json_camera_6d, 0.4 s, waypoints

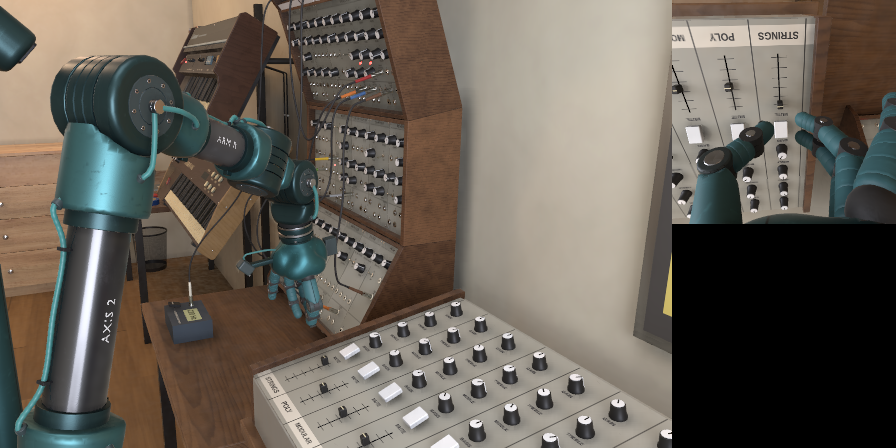R -52 158 1071, 10 92 37, -41 -30 86, 21, tips 0 -20 144, 35 94 136, 12 19 146, -12 19 146, -35 93 137. Camera 708, 0 -97 -26
{"arm": {"position": [-0.052, 0.158, 1.071], "rotation": [-0.908, 0.237, -0.345, -0.406, -0.301, 0.863], "gripper": 0.021, "thumb": [0.000, -0.020, 0.144], "index": [0.035, 0.094, 0.136], "middle": [0.012, 0.019, 0.146], "ring": [-0.012, 0.019, 0.146], "little": [-0.035, 0.093, 0.137]}}

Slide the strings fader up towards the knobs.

{"arm": {"position": [-0.069, 0.126, 1.055], "rotation": [-0.911, 0.204, -0.358, -0.404, -0.267, 0.875], "gripper": 0.059, "thumb": [0.000, -0.041, 0.145], "index": [0.035, 0.102, 0.129], "middle": [0.012, 0.039, 0.146], "ring": [-0.012, 0.039, 0.147], "little": [-0.035, 0.103, 0.129]}}
